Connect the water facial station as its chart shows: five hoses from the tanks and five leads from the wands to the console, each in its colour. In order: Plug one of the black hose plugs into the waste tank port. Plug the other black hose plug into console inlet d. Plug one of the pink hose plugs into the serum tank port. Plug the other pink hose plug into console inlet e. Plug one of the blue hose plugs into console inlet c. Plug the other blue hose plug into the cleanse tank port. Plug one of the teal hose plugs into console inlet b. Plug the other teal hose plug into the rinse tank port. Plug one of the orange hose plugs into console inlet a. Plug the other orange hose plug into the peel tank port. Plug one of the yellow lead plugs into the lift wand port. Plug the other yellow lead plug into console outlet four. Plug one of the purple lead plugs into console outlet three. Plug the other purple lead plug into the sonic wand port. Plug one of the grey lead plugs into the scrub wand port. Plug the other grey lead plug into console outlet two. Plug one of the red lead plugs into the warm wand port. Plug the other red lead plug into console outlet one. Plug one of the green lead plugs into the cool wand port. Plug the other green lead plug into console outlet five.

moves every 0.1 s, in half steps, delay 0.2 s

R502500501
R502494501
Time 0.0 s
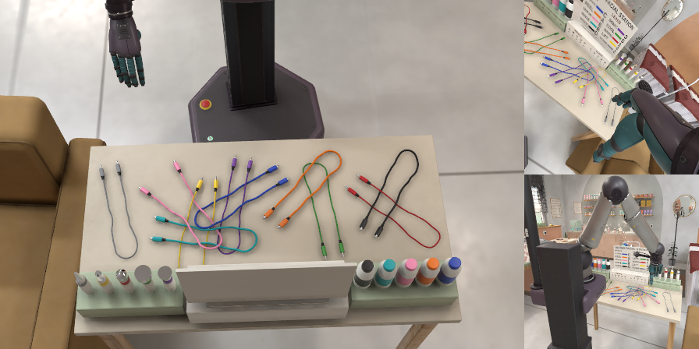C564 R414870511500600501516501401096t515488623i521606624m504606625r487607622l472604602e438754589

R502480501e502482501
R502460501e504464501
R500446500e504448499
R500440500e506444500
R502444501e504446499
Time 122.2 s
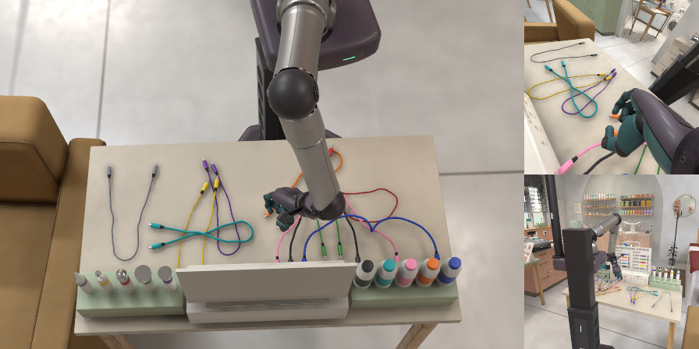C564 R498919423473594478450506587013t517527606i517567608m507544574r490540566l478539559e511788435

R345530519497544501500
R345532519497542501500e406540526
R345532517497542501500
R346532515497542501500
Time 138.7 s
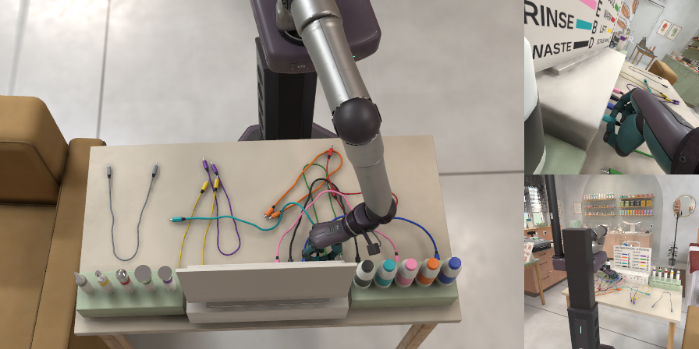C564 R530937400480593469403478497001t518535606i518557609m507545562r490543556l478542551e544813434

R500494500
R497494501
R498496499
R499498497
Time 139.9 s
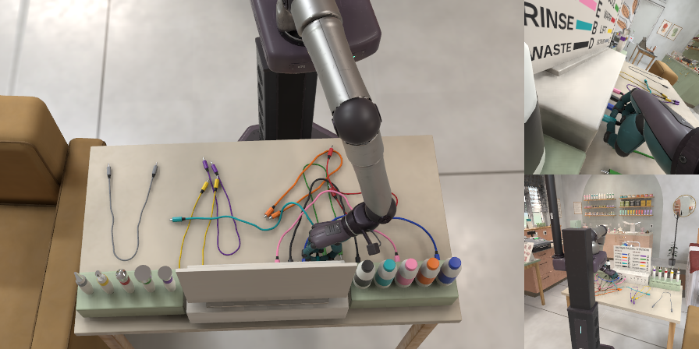C564 R530936400480593469403478497001t517535606i518557609m507545562r490543556l478542551e544813434

R493500502
R492500504
R492502504
R494502500
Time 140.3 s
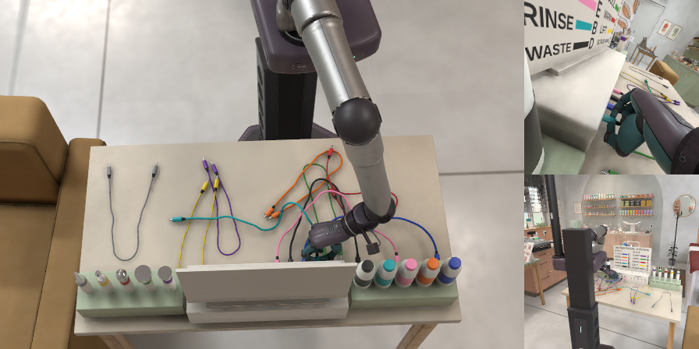C564 R529937400480593469403478497001t517535606i518557609m507545562r490543556l478542551e544813434

R494502498
R495502496
R494500494
R496498492
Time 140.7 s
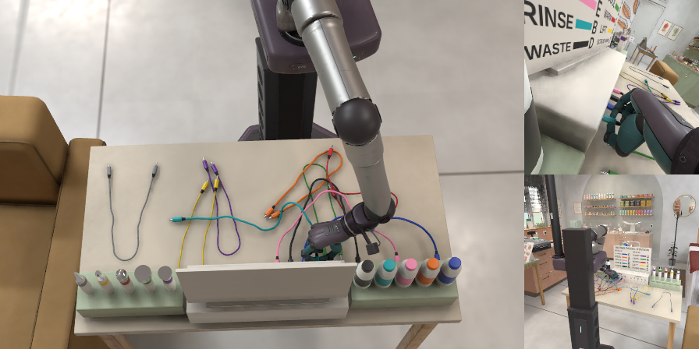C564 R529937400480593469403478497001t517535606i518557609m507545562r490543556l478542551e544813434

R496498492
hold
hold
hold
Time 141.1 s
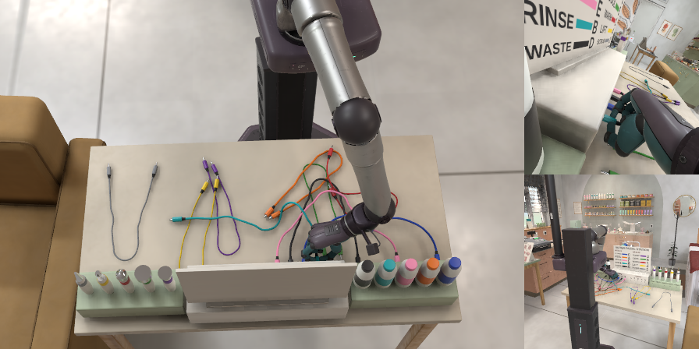C564 R529937400480593469403478497001t517535606i518557609m507545562r490543556l478542551e544813434

R497498497
R497498497499500502500
hold
R496498494
R495500496
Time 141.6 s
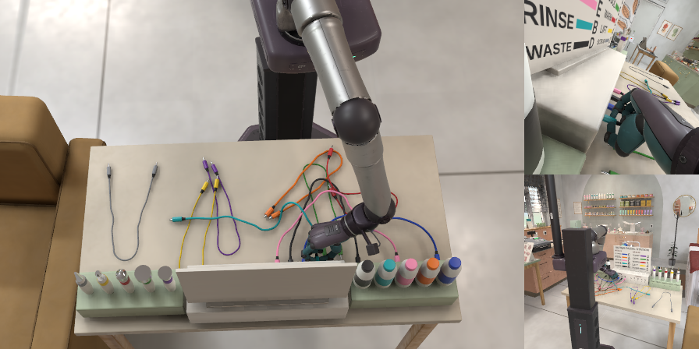C564 R529937400479593469403477497001t517535606i518557609m507545562r490543556l478542551e544813434

R496502499
R498502499
Rt505521487i505479484
R499500502
